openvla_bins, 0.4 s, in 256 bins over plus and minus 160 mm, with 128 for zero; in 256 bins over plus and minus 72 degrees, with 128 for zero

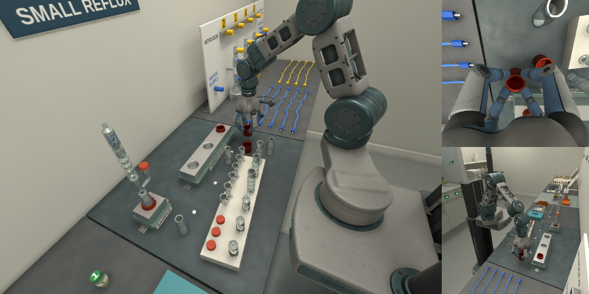R 121 -92 885, 7 75 66, -94 27 -19, 36, tips 0 -27 156, 28 0 156, 0 28 157, -28 0 157. Base. Camera 604, -7 -75 -66

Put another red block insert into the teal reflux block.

60 143 76 128 128 128 33 128 128 128 128 128 128 128 128 128 128 128 128 128 128 128
